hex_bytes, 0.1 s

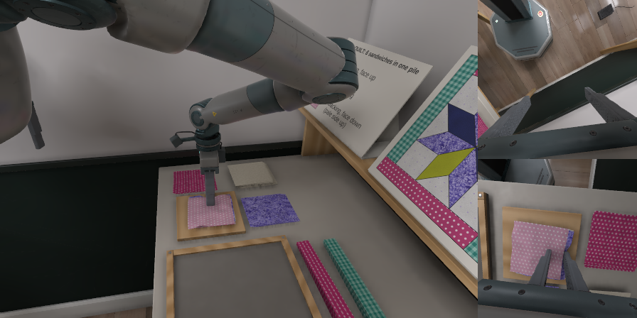R -78 570 739, 0 100 -4, -13 4 99, 29. L -604 405 767, 0 100 0, -99 0 15, 128. Base. Camera 598, 1 51 86, 100 -1 0

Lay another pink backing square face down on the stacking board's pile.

8008007DA800800800C6F800800800800800800000800800800
